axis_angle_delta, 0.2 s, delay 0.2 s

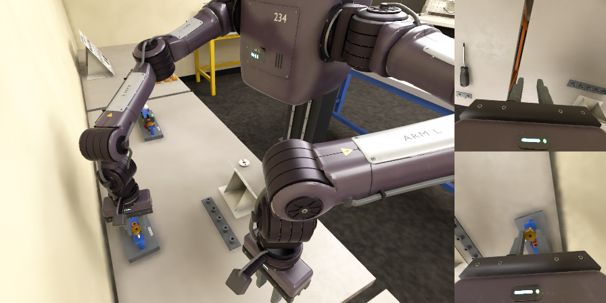R 564 -20 107, 0 0 -100, 94 -35 0, 23. L 430 344 211, 0 0 -100, 0 -100 0, 28. Base. Camera 630 475 699, -49 -63 -60, -79 61 0

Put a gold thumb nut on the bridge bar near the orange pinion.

right position: -0.1 0.0 -0.6; rotation: 0.87 0.16 -0.47 0.1; gripper: 0.0
left position: 0.0 0.0 0.0; rotation: 0.99 -0.15 -0.05 0.1
base: 0.0 0.0 0.0
